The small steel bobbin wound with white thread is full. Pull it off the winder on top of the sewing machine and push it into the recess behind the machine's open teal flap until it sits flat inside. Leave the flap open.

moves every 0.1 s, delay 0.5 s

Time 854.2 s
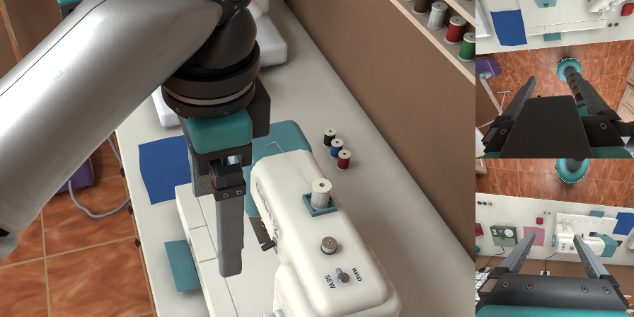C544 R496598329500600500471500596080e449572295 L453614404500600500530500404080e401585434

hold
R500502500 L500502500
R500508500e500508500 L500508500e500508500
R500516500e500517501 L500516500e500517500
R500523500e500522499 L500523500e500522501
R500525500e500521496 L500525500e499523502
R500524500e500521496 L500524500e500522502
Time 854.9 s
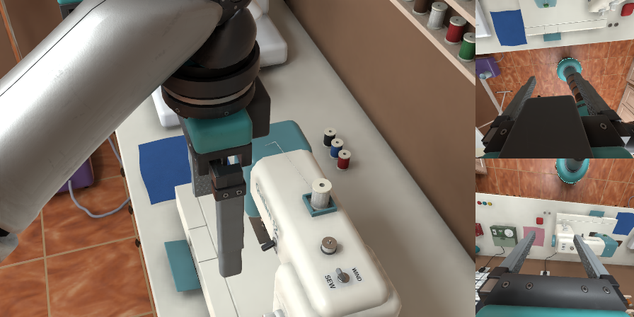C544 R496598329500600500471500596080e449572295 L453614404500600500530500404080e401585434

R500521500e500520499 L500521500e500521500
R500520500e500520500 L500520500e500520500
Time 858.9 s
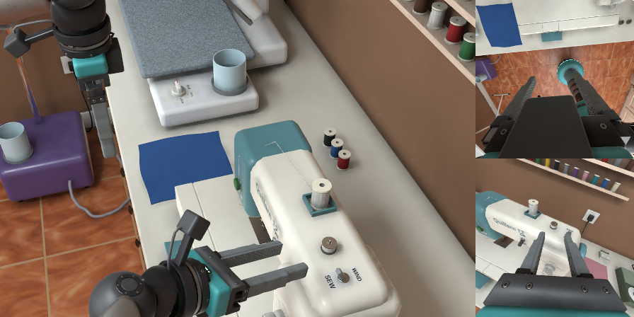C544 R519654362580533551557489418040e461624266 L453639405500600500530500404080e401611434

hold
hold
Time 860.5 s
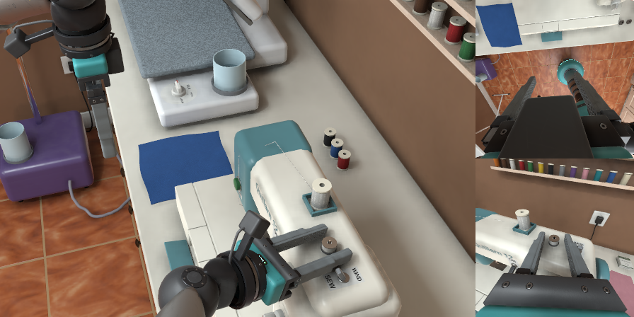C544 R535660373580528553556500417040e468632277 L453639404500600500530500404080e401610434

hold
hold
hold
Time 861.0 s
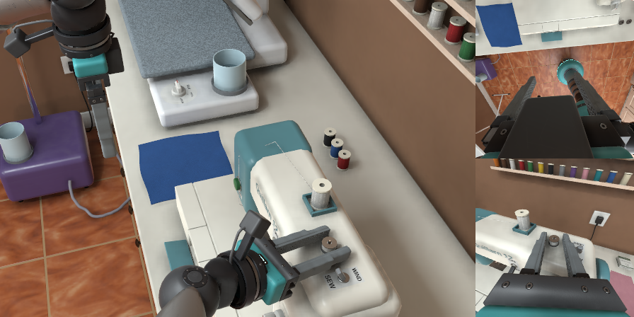C544 R535659373580528554556500417028e468632277 L453639404500600500530500404080e401611434

R500498499
R500495500
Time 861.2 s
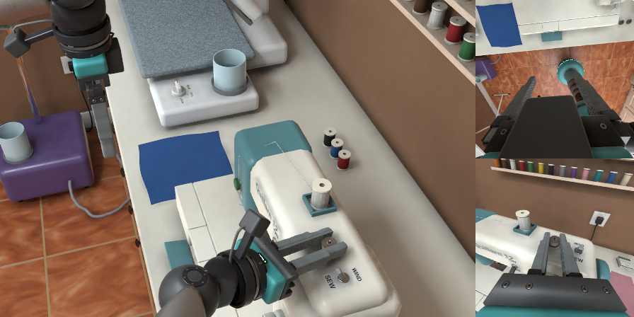C544 R535659374580527554556500417019e468632277 L453639405500600500530500404080e401611434

R500490500
R499487500
R500488500
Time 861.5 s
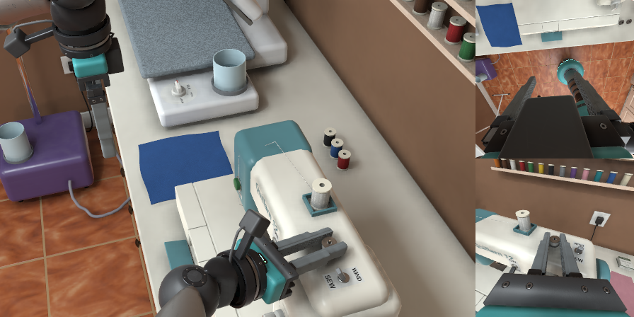C544 R535659374580527554556500417019e468632277 L453639405500600500530500404080e401611434

R500491500
hold
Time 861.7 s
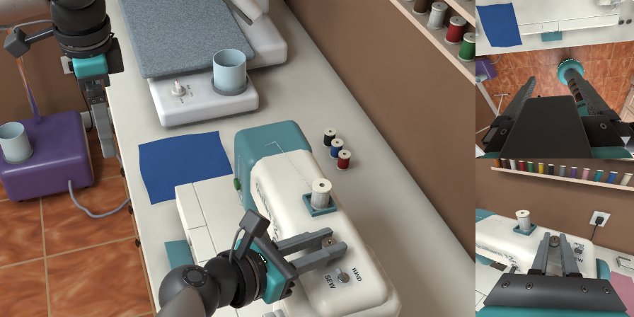C544 R535659373580528554556500417019e468632277 L453639405500600500530500404080e401611434

R500498500
hold
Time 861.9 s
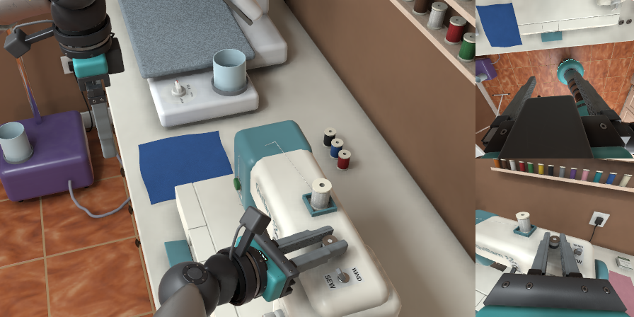C544 R535657373580528554556500417019e467631277 L453639404500600500530500404080e401611434

hold
R491499499500501500500
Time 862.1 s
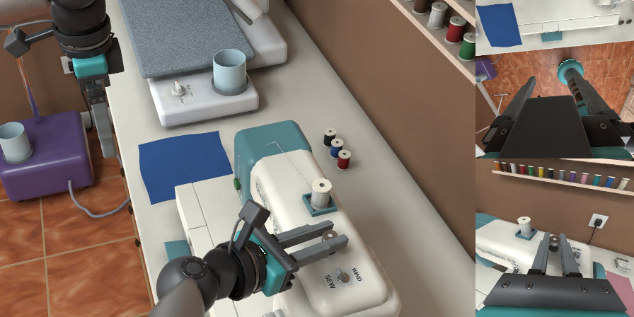C544 R535655373580528553556500417019e467630277 L453639404500600500530500404080e401611434

R480499498500502500500e498496496
R470499499e497494496
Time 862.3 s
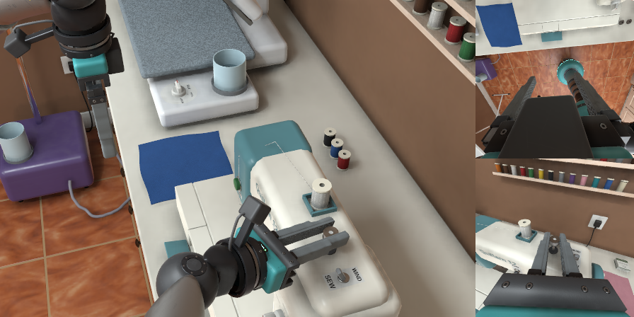C544 R535653373580528554556500417019e467629277 L453639404500600500530500404080e401611434

R462502502500501500500e498495498
R457506505500501500500e500497504
R454510509500501500500e502498511
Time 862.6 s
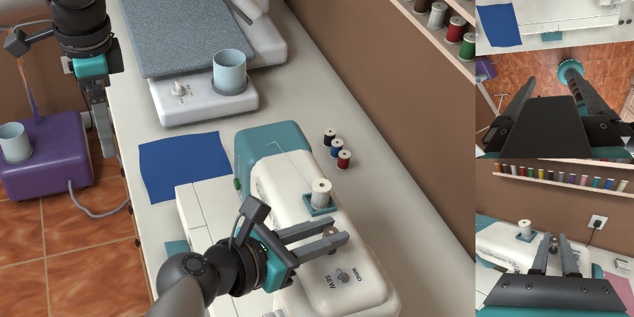C544 R535653373580528554556500417019e467629277 L453639404500600500530500404080e401611434

R454516513500501500500e505501520
R456521516e506502529
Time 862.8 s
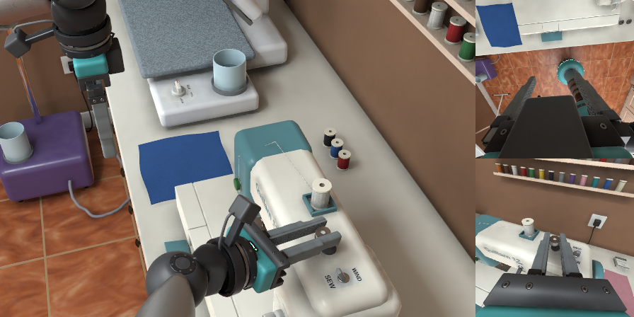C544 R531653373581528552555500416019e466628276 L453639404500600500530500404080e401610434

R460524518500502500500
R463527520
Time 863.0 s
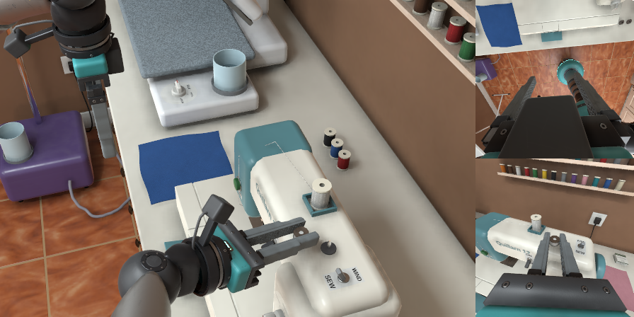C544 R522653373581528552554500416019e466627276 L453639404500600500530500404080e401610434

R466530522
R468533522500501501500e502518546
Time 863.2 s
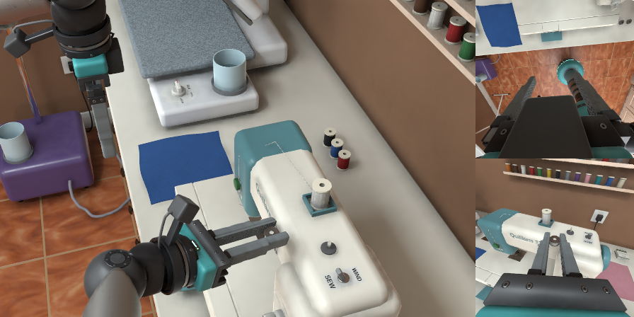C544 R515655374581527552554500416019e466627278 L453639404500600500530500404080e401611434

R471535523e496512550
R473537524500501500500e490504553
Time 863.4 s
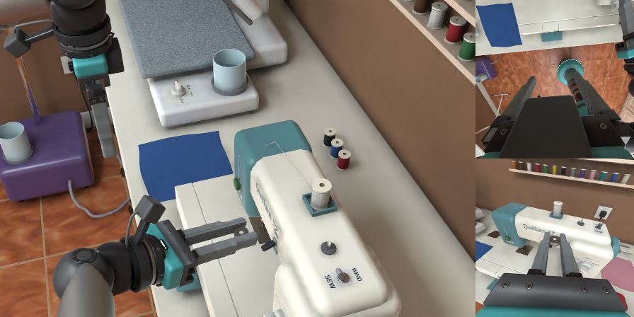C544 R505658377582527551553500415019e468627283 L453639404500600500530500404080e401610434

R477539523500501500500e484500554
R480540522499502500500e482509551
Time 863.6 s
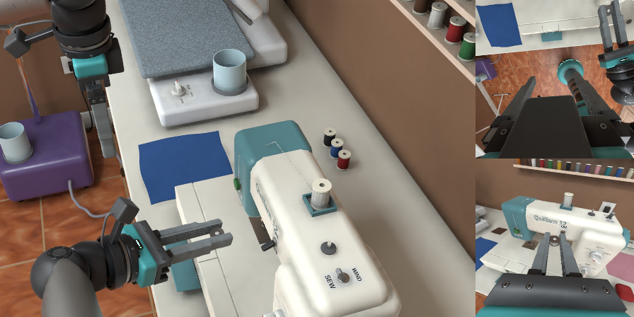C544 R494665383582527550552500414019e469630293 L453639404500600500530500404080e401610434

R483542522e485523541
R486544521500501501500e487533532
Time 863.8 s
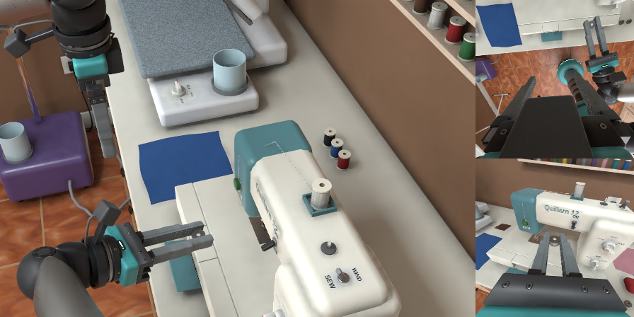C544 R487673387583528549551500414019e470634302 L453639404500600500530500404080e401610434

R490545520e487537526
R492545518500501500500e485536523 Le500499500
